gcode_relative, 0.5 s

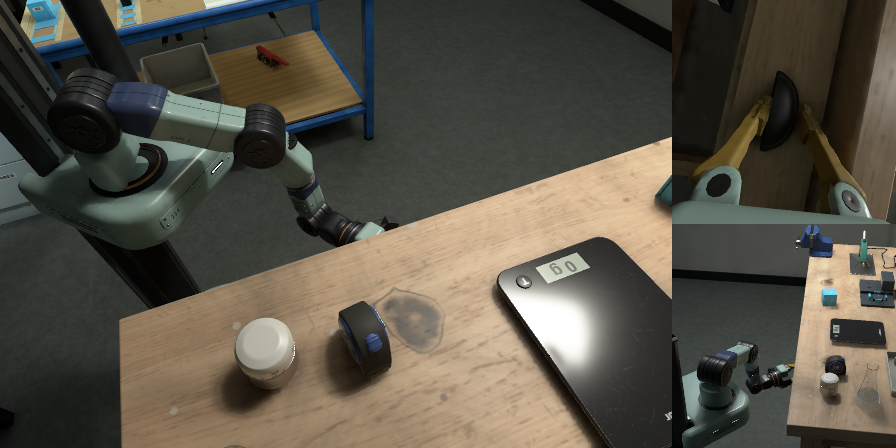R 513 86 769, 98 -21 0, 0 0 100, 28. Camera 568 -265 1347, -32 54 -78, 90 43 -7

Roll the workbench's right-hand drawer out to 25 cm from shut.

G91 G1 X-12.2 Y12.1 Z-0.2 A-0.1 B0.0 C1.0 S0.0
